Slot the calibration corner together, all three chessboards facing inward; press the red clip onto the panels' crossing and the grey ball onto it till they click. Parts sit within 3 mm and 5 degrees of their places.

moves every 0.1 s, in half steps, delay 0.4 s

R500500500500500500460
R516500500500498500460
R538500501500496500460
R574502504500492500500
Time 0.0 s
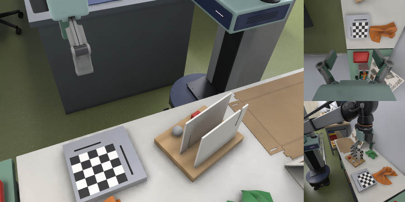C547 R470567343500600500541500409096e482518363

R608502504500490500460
R630512507500488500464
R640526505500486500500
R636546505500486500500
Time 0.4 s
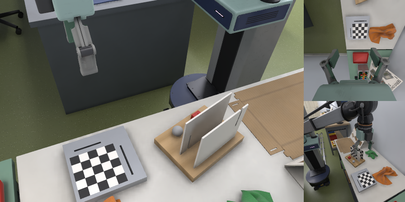C547 R475567343500600500543500410062e487518364

R630564505500486500500
R626574505500488498500
R624580505500488498500
R622582504500488498500
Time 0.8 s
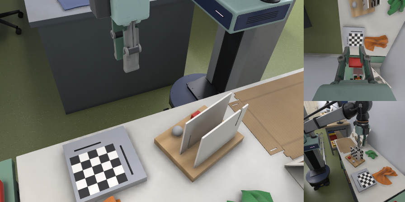C547 R497571344500600500549500413027e506522366

R622582504500488500500
R620582506500488500500
R618578506500488500500
R608572504500490500500
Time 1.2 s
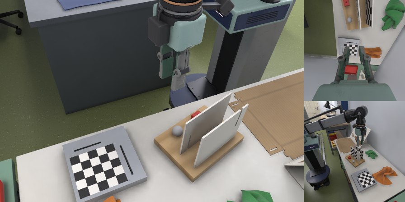C547 R517583345500600500555500417027e525533367

R592562504500492498500
R572548501498494498500
R550534503500494498500
R532520503
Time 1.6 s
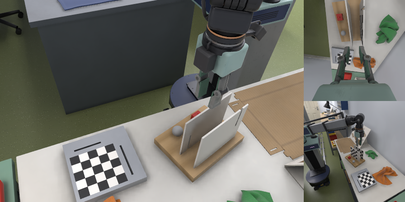C547 R536596346499600500561501420027e542545369

R516510500500498500500
hold
hold
hold
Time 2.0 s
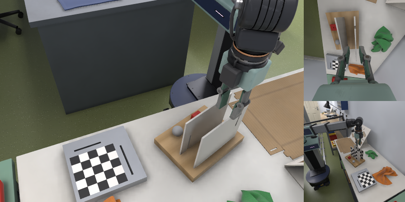C547 R546603346500600500563500423027e550551370

R504512504
R508526506
R508542508
R506552506
R504560504
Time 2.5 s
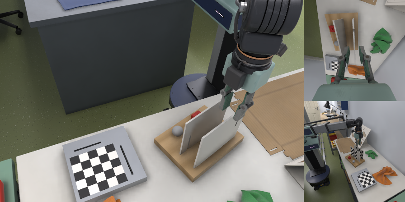C547 R547604346500600500563500423027e551552370

R502564500
R500556500
R500540500
R500524500
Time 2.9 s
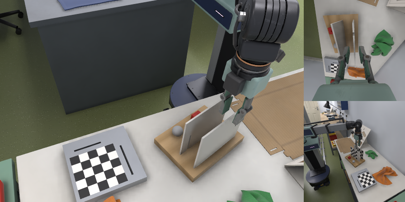C547 R548610347500600500563500423027e552558371

R500510500
hold
R500500500500500500473
hold
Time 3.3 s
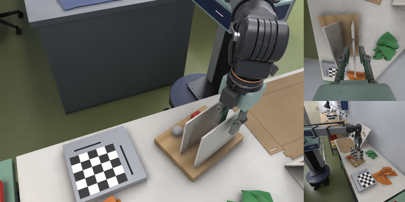C547 R548619347500600500563500423027e552565372

hold
hold
hold
hold
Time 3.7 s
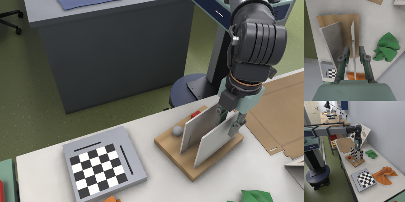C547 R548620347500600500563500423024e552566371

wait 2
R500482500
R500466500
R500446500
R500438500
R500444500
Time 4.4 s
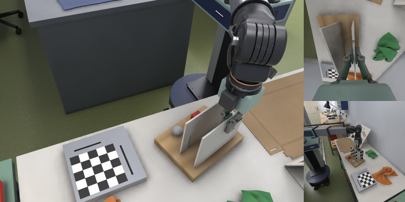C547 R548620347500600500563500423003e553565372

R500456500
R500474500
hold
hold
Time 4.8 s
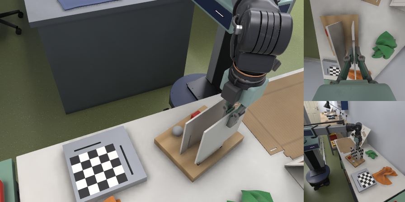C547 R548612347500600500563500423003e552557371

hold
hold
R494480502500496500500
R486456500500492500500
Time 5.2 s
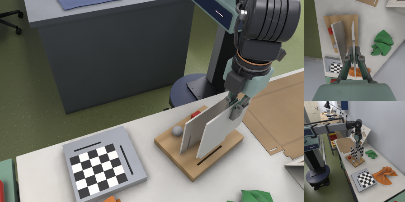C547 R548607347500600500563500423003e552555371

R474420499500486500500
R466396499500480500500
R458380499500476500500
R452378499500472500500
R442398499500466500500
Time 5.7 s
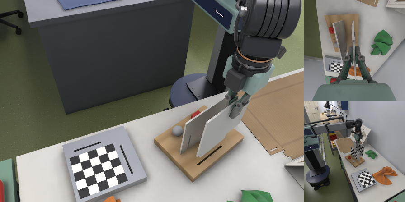C547 R547603347500600500565500424003e551550371

R434424499500462500500
R428458499500458500500
R422480498500456500500
R422494498500454500500
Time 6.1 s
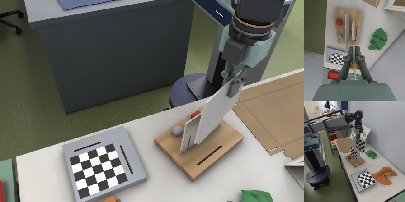C547 R540584347500600500575500434003e544533370

R420502498500454500500
R422516498500454500500
R422532498498454502500
R422550496498454502500
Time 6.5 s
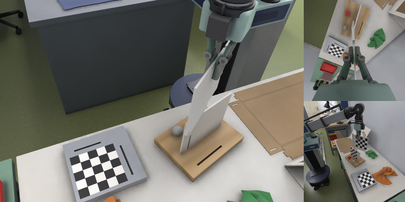C547 R528577347501600500589499454003e533528369

R420562498500454502500
R420568498500454500500
R420574498500454500500
R422572498500452500500
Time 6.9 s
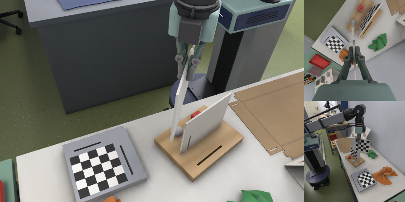C547 R516580346501600500598499478003e522532369

R420574498500452500500
R422574498500454500500
R424574498500456500500
R436572499500462500500
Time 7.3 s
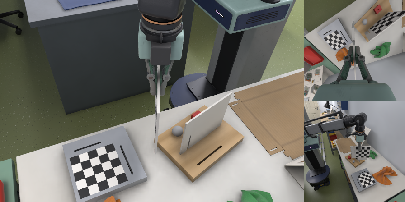C547 R503591346501600500600499505003e510542368

R448566499500470502500
R468554499498482502500
R484540500
R496522500500496500500
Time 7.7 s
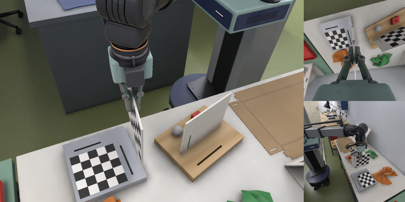C547 R490604345501600500595499530003e499553367

hold
hold
hold
R500500500
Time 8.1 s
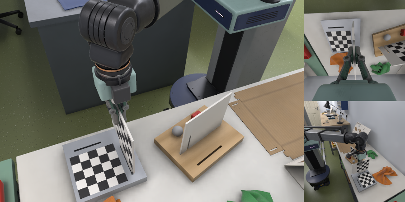C547 R485613345500600500592500540003e496559367

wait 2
R500502500498502500500
R502506500
R502508500
R500510500
R500512500
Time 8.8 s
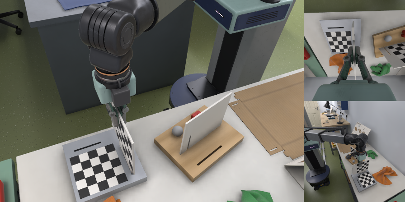C547 R485613345501600501591499541003e496560367

R500512500
R500514500
R500516498
R500500498500500500500
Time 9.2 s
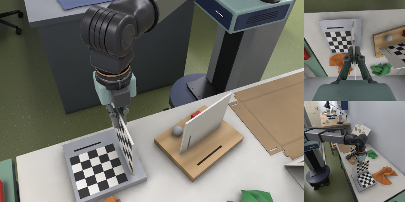C547 R485615345501600500592500540003e496561368

R500500498502500500500
hold
hold
hold
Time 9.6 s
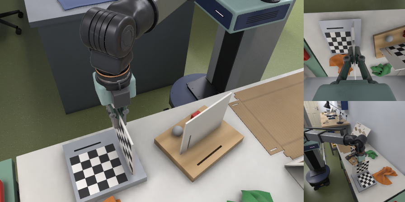C547 R484615346501600499592500540003e495562368

hold
R502494498
R502486498
hold
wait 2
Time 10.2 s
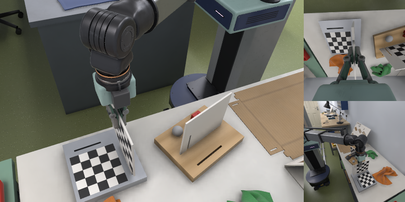C547 R485615345501600500592499540003e496561368

hold
R500500500
R500506500502498502500
R500510500
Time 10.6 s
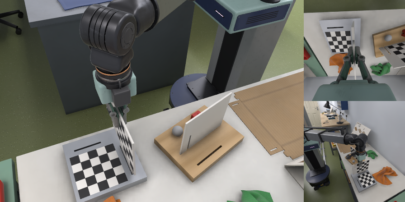C547 R485614345501600500592499540003e496560367

R500512500
R500512500502500500500
R500512500
R500514500
R500512500
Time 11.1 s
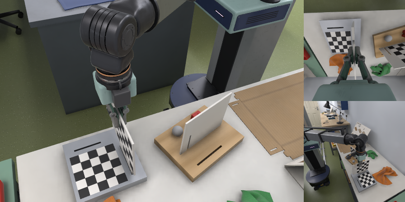C547 R485615345500600501591500541003e496561367

R500512500
R500512500
R500514500
R500514500
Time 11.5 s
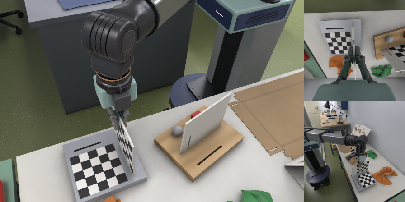C547 R485617345500600501591499541003e496563367

R500510500
R500506502
hold
R500504500
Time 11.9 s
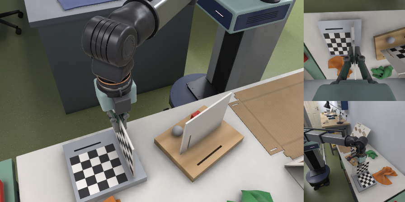C547 R485619345500600501591499541003e496565367

hold
hold
R500500500500500500500
hold
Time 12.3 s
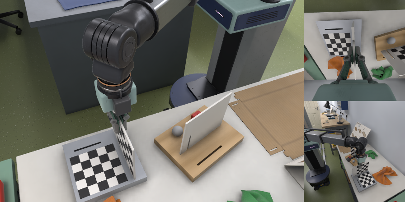C547 R485620345500600501591499541003e496565367

hold
hold
R500500500500500500521
hold
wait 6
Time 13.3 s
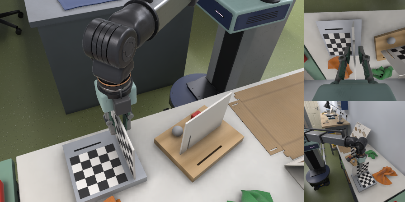C547 R485620345500600501591499541027e496565367

hold
R500478500
R500454500
R500424500
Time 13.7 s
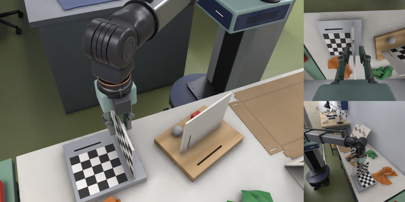C547 R485620345500600501591499541027e496565367

R504410502500502500500
R518426504500512500500
R538454509500526500500
R556484511500538500500
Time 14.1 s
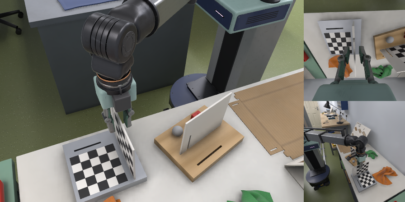C547 R485614345500600501591499541027e496560367

R568498513500544500500
R572502513500548500500
R574504516500550500500
R574504514500550500500
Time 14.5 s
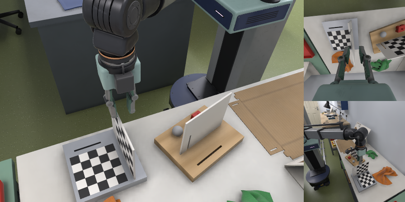C547 R489604346500600501595500530027e500552368

R574502516500550500500
R574502516500550500500
R576502516500550498500
R574504516500548498500
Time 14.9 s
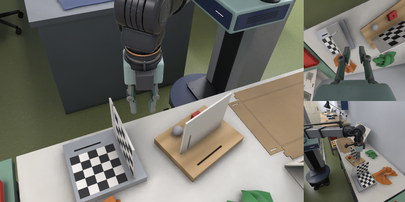C547 R501605349500600501600500503027e511552371

R574502514500548500500
R574502516500550500500
R574502516500550500500
R574504516500550500500
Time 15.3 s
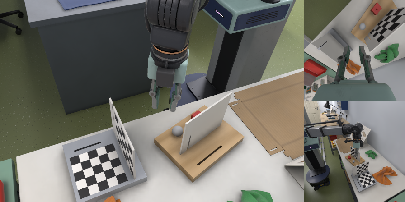C547 R513605351500600500597500475027e522553374

R574504516500550500500
R574502514500548500500
R570502513500546500500
R560502511500540500500
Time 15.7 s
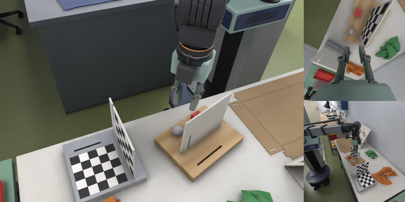C547 R524606353500600500588500452027e530553376

R546502509500530500500
R528502507500518500500
hold
hold
